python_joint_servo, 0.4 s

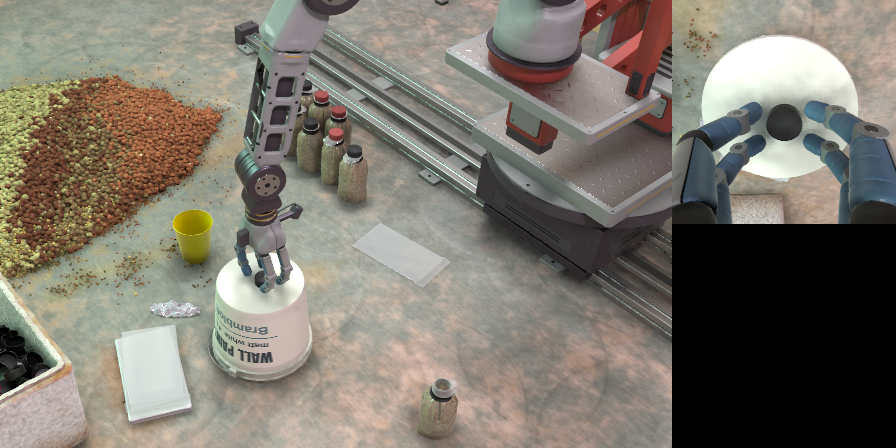R joints 16 79 90 0 12 -106, 822 -151 212, 0 0 -100, 0 100 0, 39, tips 18 -27 147, 18 27 147, -18 27 147, -18 -27 147. Torso joints 99. Base. Camera 1519 858 1413, -49 -57 -66, -77 64 3
arm.servo_j([0.284, 1.371, 1.567, 0.000, 0.204, -1.855])
arm.gripper.move(0.039)
arm.move_thumb(0.018, -0.027, 0.147)
arm.move_index(0.018, 0.027, 0.147)
arm.move_middle(-0.018, 0.027, 0.147)
arm.move_ring(-0.018, -0.027, 0.147)
torso.move(0.099)
base.move(0.000, 0.000, 0.000)

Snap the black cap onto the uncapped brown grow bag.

arm.servo_j([0.285, 1.379, 1.559, 0.000, 0.203, -1.855])
arm.gripper.move(0.038)
arm.move_index(0.018, 0.028, 0.146)
arm.move_middle(-0.018, 0.028, 0.146)
arm.move_ring(-0.018, -0.028, 0.146)
